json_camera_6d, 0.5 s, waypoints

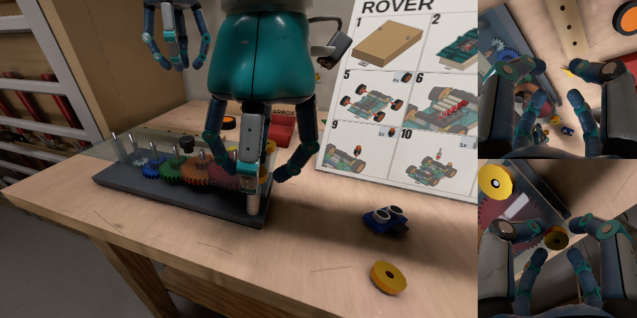R 19 10 184, 0 84 54, -24 52 -82, 35, tips 0 -24 123, 25 0 123, 0 24 123, -25 0 123. L -102 -173 304, 0 84 54, -7 -54 84, 36, tips 0 25 123, 24 0 123, 0 -25 123, -25 0 123. Base. Head 26 33. Camera 195, 0 -84 -55
{"right": {"position": [0.019, 0.010, 0.184], "rotation": [0.972, 0.124, -0.202, -0.237, 0.523, -0.819], "gripper": 0.035, "thumb": [0.000, -0.024, 0.123], "index": [0.025, 0.000, 0.123], "middle": [0.000, 0.024, 0.123], "ring": [-0.025, 0.000, 0.123]}, "left": {"position": [-0.102, -0.173, 0.304], "rotation": [-0.997, 0.038, -0.064, -0.074, -0.543, 0.836], "gripper": 0.036, "thumb": [0.000, 0.025, 0.123], "index": [0.024, 0.000, 0.123], "middle": [0.000, -0.025, 0.123], "ring": [-0.025, 0.000, 0.123]}, "base": [0.000, 0.000, 0.000], "head": [0.454, 0.577]}

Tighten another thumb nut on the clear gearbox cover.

{"right": {"position": [0.019, 0.010, 0.184], "rotation": [0.700, -0.384, 0.602, 0.714, 0.377, -0.590], "gripper": 0.035, "thumb": [0.000, -0.024, 0.123], "index": [0.025, 0.000, 0.123], "middle": [0.000, 0.025, 0.123], "ring": [-0.026, 0.000, 0.123]}, "left": {"position": [-0.102, -0.173, 0.304], "rotation": [-0.997, 0.038, -0.064, -0.074, -0.544, 0.836], "gripper": 0.036, "thumb": [0.000, 0.025, 0.123], "index": [0.025, 0.000, 0.123], "middle": [0.000, -0.025, 0.123], "ring": [-0.024, 0.000, 0.123]}, "base": [0.000, 0.000, 0.000], "head": [0.454, 0.577]}
